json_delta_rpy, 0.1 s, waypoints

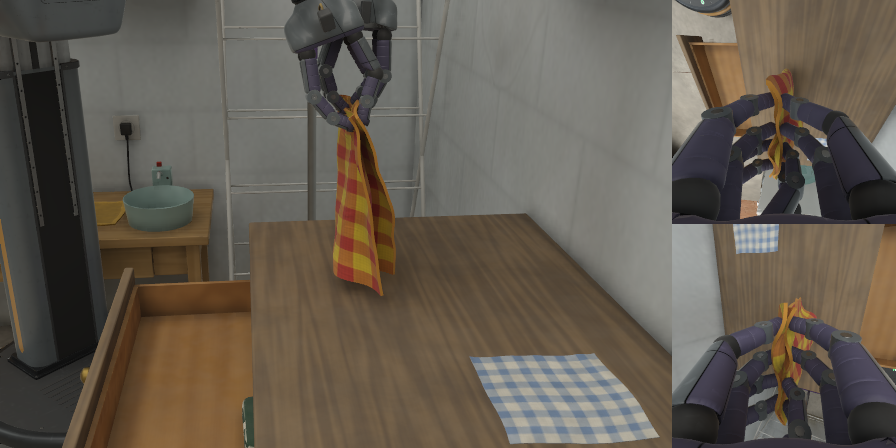R 856 -32 1066, 37 11 -92, -62 -71 -33, 2, tips 22 -7 176, 22 14 176, -22 11 176, -22 -10 176. L 802 37 1067, 1 -12 -99, 71 70 -7, 1, tips 22 2 175, 22 -19 176, -22 -18 177, -22 3 176. Camera 1467 -866 1314, -57 73 -38, 79 62 1

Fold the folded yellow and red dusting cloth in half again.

{"right": {"position": {"x": -0.5, "y": -0.7, "z": 4.6}, "rotation": {"roll": -0.1, "pitch": 0.3, "yaw": 0.0}, "grip": 0.00, "thumb": {"thumb_x": 0.0, "thumb_y": 34.4, "thumb_z": -22.1}, "index": {"index_x": 0.0, "index_y": -49.0, "index_z": -32.9}, "middle": {"middle_x": 0.0, "middle_y": -48.5, "middle_z": -34.2}, "ring": {"ring_x": 0.0, "ring_y": 46.7, "ring_z": -33.2}}, "left": {"position": {"x": 0.2, "y": 0.0, "z": 4.5}, "rotation": {"roll": -0.1, "pitch": 0.1, "yaw": -0.2}, "grip": 0.00, "thumb": {"thumb_x": 1.0, "thumb_y": -16.2, "thumb_z": -8.1}, "index": {"index_x": 0.0, "index_y": 26.0, "index_z": -11.1}, "middle": {"middle_x": 0.0, "middle_y": 27.1, "middle_z": -12.1}, "ring": {"ring_x": 0.0, "ring_y": -25.1, "ring_z": -14.1}}}
